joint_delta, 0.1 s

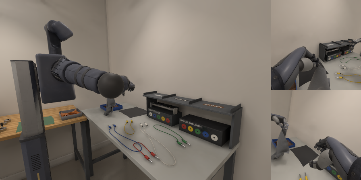R joints 53 74 -65 131 52 -20 49, 473 -131 273, 22 58 -79, 79 38 49, 50, tips 15 14 125, 21 79 126, 4 79 125, -13 80 122, -28 81 109. L joints 121 76 -141 130 161 10 -33, 476 165 276, 18 -71 -68, -93 11 -36, 0, tips 14 -47 124, 24 -50 126, 4 -49 126, -12 -47 122, -28 -49 109. Torso joints 781. Base. Camera -33 -955 432, 58 80 -15, 81 -59 -2

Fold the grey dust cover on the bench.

R500500500500500500500499t500500500i500500500m500500500r500500500l500500500 L477504543499478450513500t503482493i497512495m501505497r500500500l500500500 B500500500
